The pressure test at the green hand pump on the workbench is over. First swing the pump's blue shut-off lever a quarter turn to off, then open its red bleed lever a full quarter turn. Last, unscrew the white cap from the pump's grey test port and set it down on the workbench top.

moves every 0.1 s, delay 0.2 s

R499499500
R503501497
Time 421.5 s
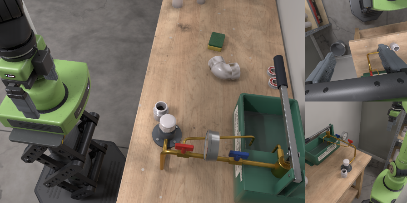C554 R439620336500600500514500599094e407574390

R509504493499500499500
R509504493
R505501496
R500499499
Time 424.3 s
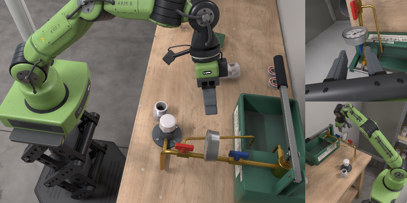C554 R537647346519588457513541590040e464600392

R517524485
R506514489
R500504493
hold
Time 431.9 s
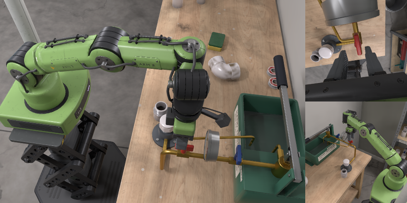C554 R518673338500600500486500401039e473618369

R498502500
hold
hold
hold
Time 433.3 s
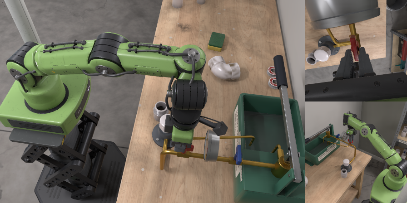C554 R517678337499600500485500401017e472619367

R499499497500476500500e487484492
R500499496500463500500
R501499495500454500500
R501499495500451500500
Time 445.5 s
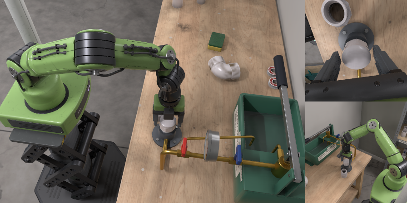C554 R510709376500600500599500485071e465611361

R499499499500556500500
R499499500500557500500
R499499500500556499500e502510491
R499500500500552500500
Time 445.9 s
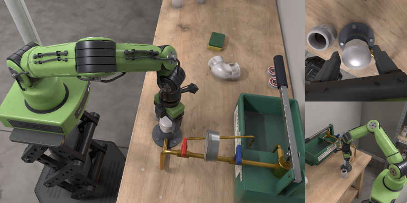C554 R511709376500600500555500417071e466614359

R498499499500532500500
R499499500500512500500
hold
R499499500500500500460
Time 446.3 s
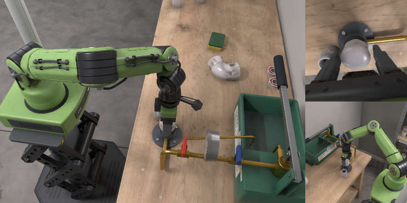C554 R511709376500600500490500401071e466617356

R499499500500499500460
R499499500500499500460
hold
R498499500500500500460
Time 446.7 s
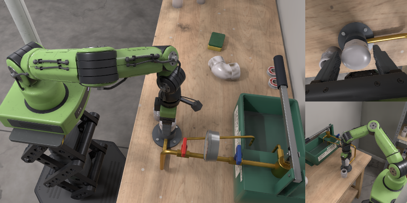C554 R511709376500600500488500401071e466618356

R498499500500500500490
R499499500500496500490
R499499500500478500490
R499499500500457500500
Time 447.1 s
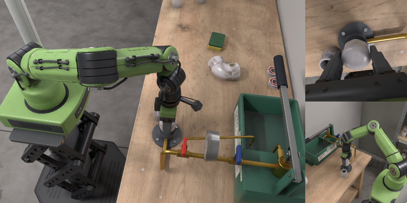C554 R511709376500600500489500401059e466617356

R499499500500445500500
R499499500500442499500
R498499500500442499500e499494505
R498499500500442500500
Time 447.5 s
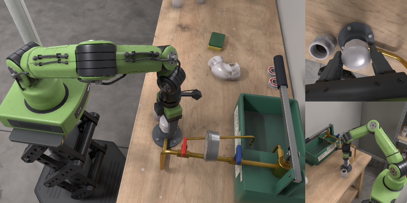C554 R511709376500600500548500412059e466615358

R498499500500442500500
R498499500500443500500
R498499500500443500500
R498499501500442500500
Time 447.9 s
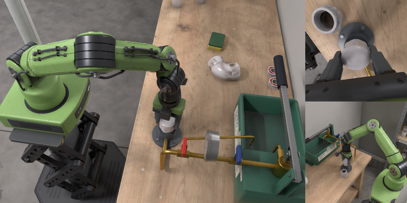C554 R511709376500600500597500477059e465612361

R498499501500442500500e500496507
R498499501500442500500
R498499500500442500500
R498499500500442500500
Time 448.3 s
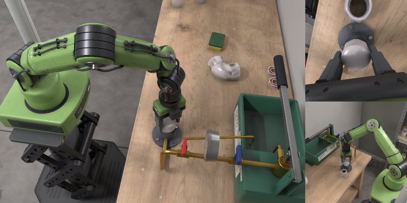C554 R511709376500600500583500556059e465609364

R498498500500443500500
R497498500500442500500e500497506
R497498500500442500500
R497497500500443500500
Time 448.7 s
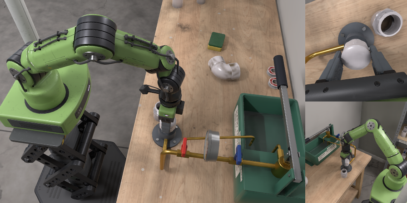C554 R511709376500600500514500599059e465607368

R497497500500443500500
R497497500500442500500
R498496500500442500500
R498496500500442500500
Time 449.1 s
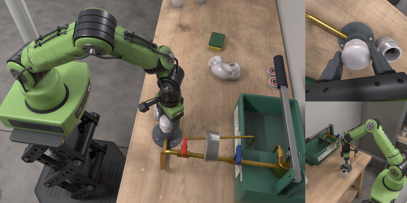C554 R511709376500600500436500577059e465605371

R498496500499442500500e501498507
R498495499499443500500
R498495499500443500500
R498495499500442500500
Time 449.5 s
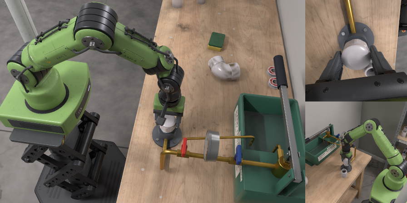C554 R511709376500600500400500504059e465604374

R498495499500443500500
R498494500500447500500
R498494500500466500500
hold
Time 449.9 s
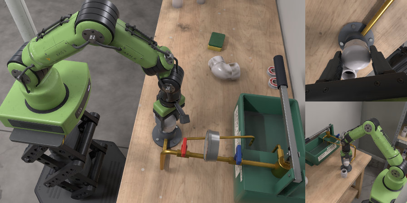C554 R511709376500600500429500429059e465603377

hold
hold
R498494500500499500514
R498494500500499500512
hold
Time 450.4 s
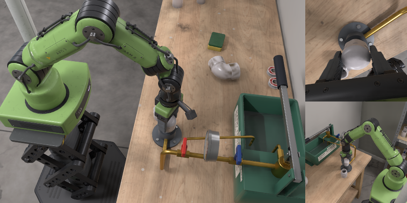C554 R511709376500600500445500417059e465603379

hold
hold
R499497499
R501500499500513500500
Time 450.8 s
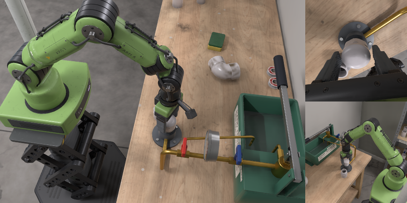C554 R510708376500600500445500416071e465602379

R501500499500534500500
R499500499500550500500
R498499500500556500500e500503490
R498499499499557500500
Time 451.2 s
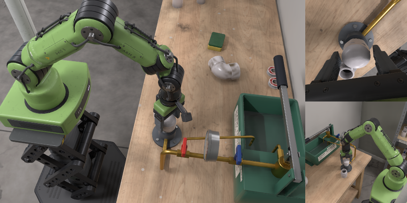C554 R511708376500600500422500438071e465603378

R499499499500557500500
R499499500500556500500
R499499500500556500500
R499499500500557500500
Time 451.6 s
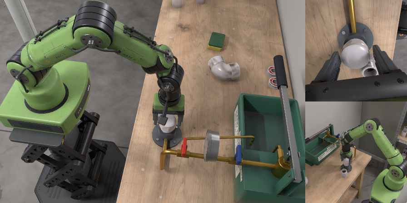C554 R510708376500600500401500517071e465603374

R499500499500557500500e501505489
R499500499500557500500
R499499499500556500500
R499499500500556500500
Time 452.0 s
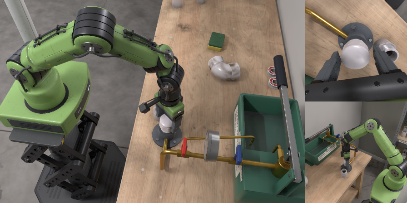C554 R510708376500600500446500584071e465605371

R499499500500557500500
R499499500500557500500
R499499500500556500500e500507490
R499499500500556500500
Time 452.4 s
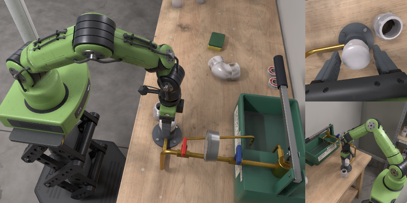C554 R511708376500600500526500597071e465606368

R499500499500556500500
R499499499500557499500
R498499500500557499500
R498499500500556500500
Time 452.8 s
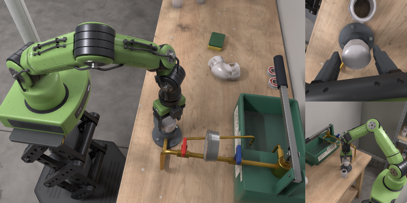C554 R511708376500600500589500546071e465609364

R499499500500556500500
R499500500500557500500e502510491
R499500500500557500500
R499499499500557500500
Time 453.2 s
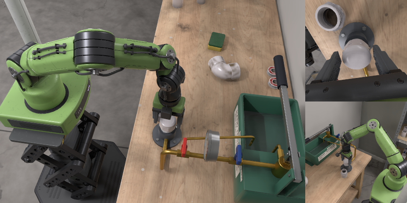C554 R510709376500600500594500465071e465611362

R499499499500556500500
R499499500500556500500
R499500501500556500500
R499499500500543500500
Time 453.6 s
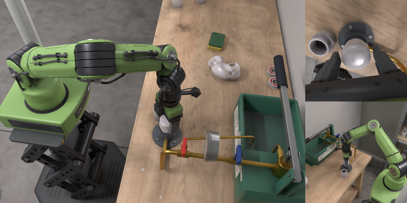C554 R510709376500600500537500407071e465614358

R499499499500521500500
hold
hold
R499499500500500500460
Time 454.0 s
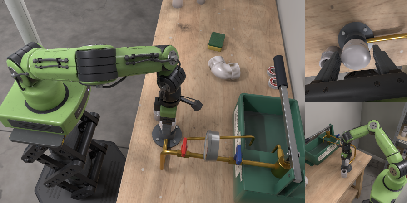C554 R511709376500600500488500401071e466617357

R499499500500500499460
R499499500500499499460
hold
hold
hold
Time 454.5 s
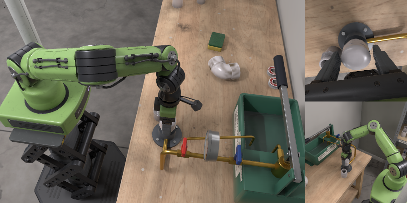C554 R511709376500600500488500401071e466617356

R499499500500500500460
R499499500500500500490
R499499500500488500490e502502500
R499499500500467500490
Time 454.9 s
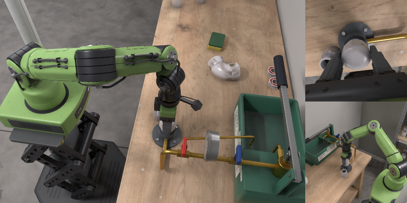C554 R511709376500600500489500401059e466617356

R499499500500451500500
R499498500500444500500
R499498500500442500500
R498498500500442500500
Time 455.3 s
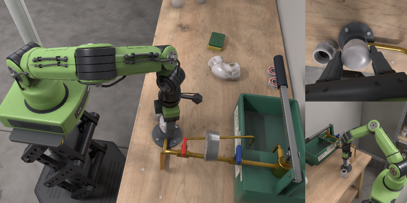C554 R511709376500600500529500404058e466615357

R498498500500442500500e500495506
R498498500500442500500
R498498500500442500500
R498498501500442500500
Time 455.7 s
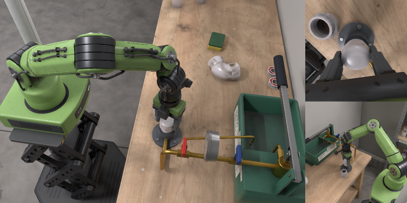C554 R511709376500600500590500457058e465612360

R498498501500442500500
R498498501500442500500
R498498501500442500500
R498498500500442500500e500497505
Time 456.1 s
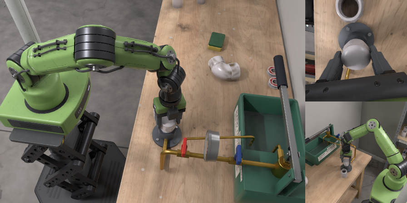C554 R511709376500600500592500538058e465609364

R498498500500443500500
R497498500500443500500
R497498500500442500500
R497497500500442500500
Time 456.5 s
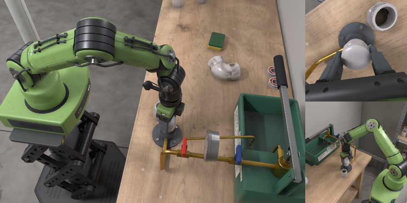C554 R511709376500600500534500594058e465607367

R497497500500442500500
R497497500500443500500
R497496500500443500500
R497496500500442501500
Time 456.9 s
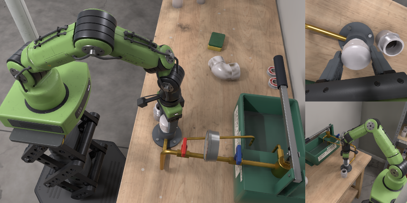C554 R511709376500600500453500588058e465605370

R498496499500442500500e500498506
R498495499500442500500e500499505
R498495499500443500500e500498507
R498495499499442500500e500497509
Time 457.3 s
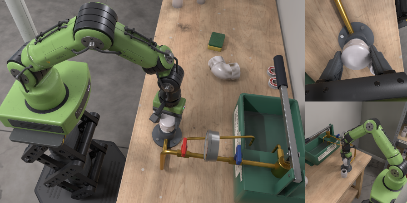C554 R511709376500600500403500524058e465604374

R498495499499443500500
R498494499500443500500
R498494499500456500500
R498494500500478500500
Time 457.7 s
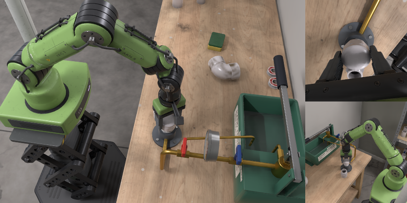C554 R511708376500600500417500445058e465603376

hold
hold
R498494500500499500514
R498494500500499500512
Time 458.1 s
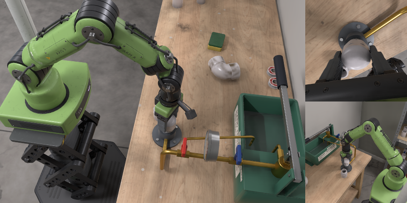C554 R511708376500600500445500417058e465603378

hold
hold
hold
R499497499
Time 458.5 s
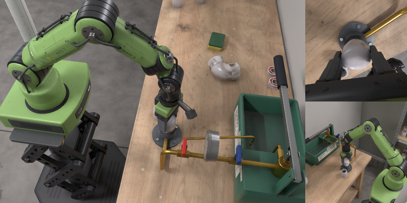C554 R511708376500600500445500416058e465603378

R501500499500504500500
R500500499500523500500
R499500499500544500500
R499499499500554500500
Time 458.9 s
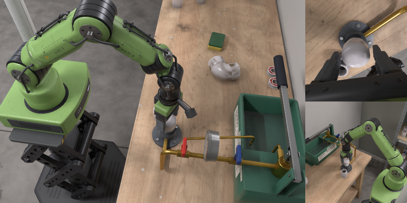C554 R510707376500600500444500417070e465602378

R499499499500556500500
R499499500500556500500e500503490
R498500500500557500500
R499499500500557500500
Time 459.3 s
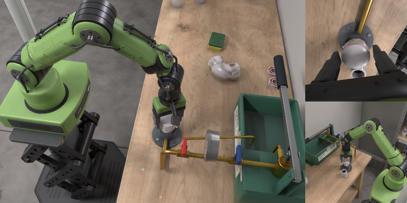C554 R511707376500600500403500475070e464603376

R499499500500556500500
R499499499500556500500
R499500499500556500500
R499499500500557500500e501506490
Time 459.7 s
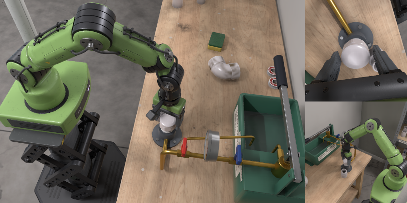C554 R511708376500600500416500555070e464604372

R499499500500557500500
R499499499500557500500
R499499500501556500500
R499499500501556500500
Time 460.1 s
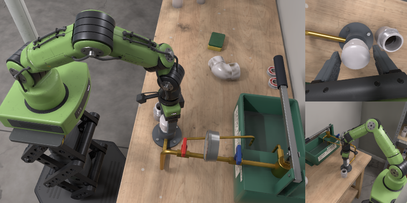C554 R511708376500600499485501599070e464606369

R499499499500557500500
R499500499500557500500
R498500500500556500500
R498499500500556500500e502508491
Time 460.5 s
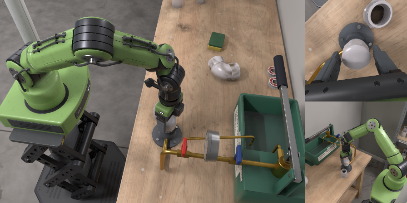C554 R511708376500600500563500578070e464607366

R499499500500557500500
R499499500500557500500
R499499500500556500500
R499500500500556500500
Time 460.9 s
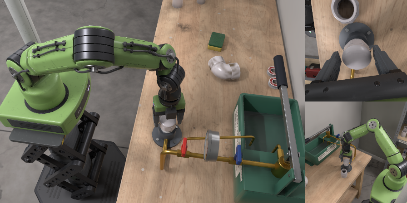C554 R510708376500600500600500506070e465610362

R499500499500557500500
R499499499499557500500e502509492
R499499500499556500500
R499499500500556500500
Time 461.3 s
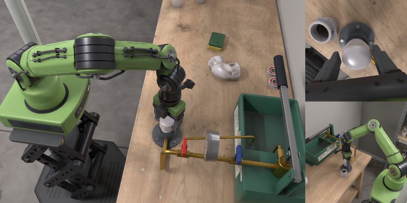C554 R511708376500600500571501430070e465613360

R499500500500552499500
R499499500500533500500
R498499500
R499499500500501500500
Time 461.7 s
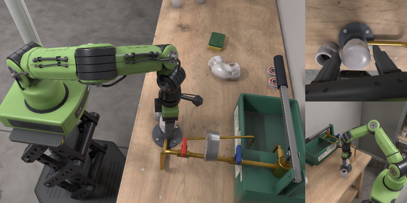C554 R511708376500600500498500400070e466616357

R499499500500499499460
R499498500500500500460
R499498500500500500460
hold
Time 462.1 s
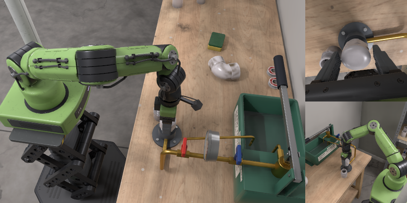C554 R511709376500600500488500401070e466617356

hold
hold
hold
hold
R499499500500500500460
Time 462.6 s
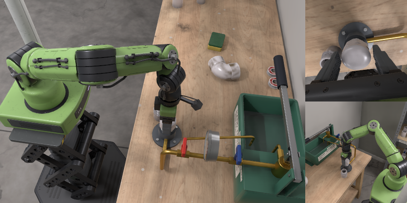C554 R511708376500600500488500401070e466616356

R499499500500500500490
R499499500500496500490
R499499500500477500490
R499499500500457500500
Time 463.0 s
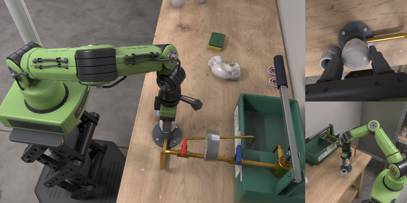C554 R511708376500600500489500401057e466616356

R499499500500446500500e499495505
R499499500500443500500
R499499500500442500500
R499499500500442500500
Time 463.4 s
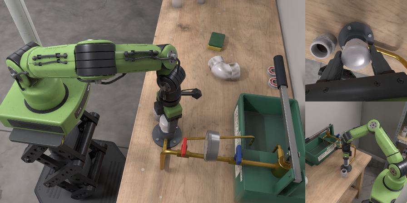C554 R511708376500600500548500412057e466615358

R498499500500442500500
R498499501500442500500
R498499501500443500500e500496505
R498499501500443500500
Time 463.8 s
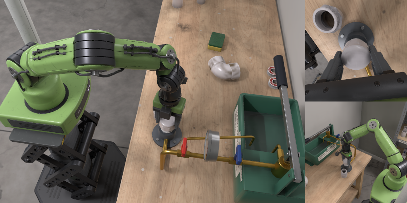C554 R511708375500600500597500477057e465611361

R498499501500442500500
R498499501500442500500
R498499500500442500500
R499499499500443500490
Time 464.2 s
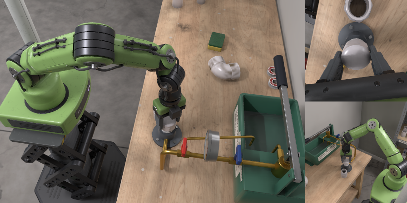C554 R511708376500600500583500556056e465609364

R499498499500443500490
R499498499500442500490
R499498500500442500500e500497506
R499497500500442500500
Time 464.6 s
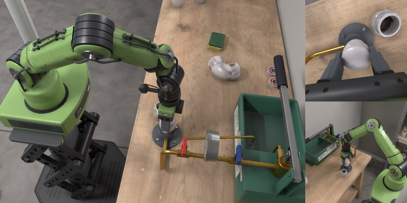C554 R510708376500600500514500599055e464606368

R499497500500442500500
R499497500500442500500
R499497501500442500500
R499496501500442500500
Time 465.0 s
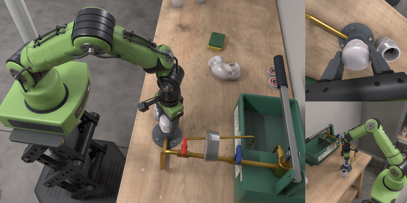C554 R510708375500600500436500577055e464605371

R499496501500442500500e500497507
R498496501500443500500e500498506
R498495501500442500500e500497507
R498495501500442500500e500497508
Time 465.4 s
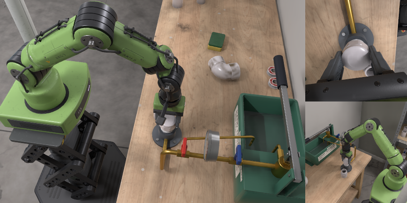C554 R511708375500600500400500504055e465603374

R498495501500443500500
R497494501500447500500
R497494501500466500500
R497494501500486500500
